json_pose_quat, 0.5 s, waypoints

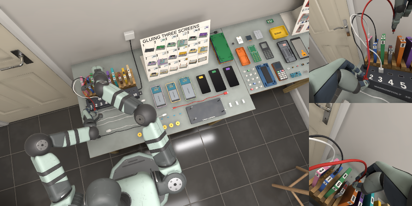R 672 18 207, 5 17 -98, 100 -3 5, 0, tips 13 30 104, 13 47 105, 5 37 56, -8 34 51. L 526 89 105, 44 -43 -79, -70 -71 0, 5, tips 13 -27 104, 13 -51 106, 6 -38 53, -9 -36 47. Base. Camera 176 -142 1253, 25 -9 -96, -28 -96 2
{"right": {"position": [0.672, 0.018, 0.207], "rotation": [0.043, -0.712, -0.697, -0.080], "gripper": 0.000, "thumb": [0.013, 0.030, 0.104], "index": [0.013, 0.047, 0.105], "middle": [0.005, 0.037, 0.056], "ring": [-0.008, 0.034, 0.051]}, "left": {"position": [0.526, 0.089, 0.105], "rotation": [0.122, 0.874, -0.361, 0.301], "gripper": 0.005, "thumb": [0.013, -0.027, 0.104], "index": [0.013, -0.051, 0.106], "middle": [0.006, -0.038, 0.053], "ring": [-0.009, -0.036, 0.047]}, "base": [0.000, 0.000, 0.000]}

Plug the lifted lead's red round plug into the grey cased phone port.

{"right": {"position": [0.682, 0.019, 0.171], "rotation": [0.042, -0.712, -0.696, -0.081], "thumb": [0.014, 0.035, 0.104], "index": [0.014, 0.042, 0.104], "ring": [-0.008, 0.035, 0.050]}, "left": {"position": [0.526, 0.090, 0.105], "gripper": 0.000, "thumb": [0.014, -0.035, 0.101], "index": [0.014, -0.041, 0.102]}, "base": [0.000, 0.000, -0.001]}
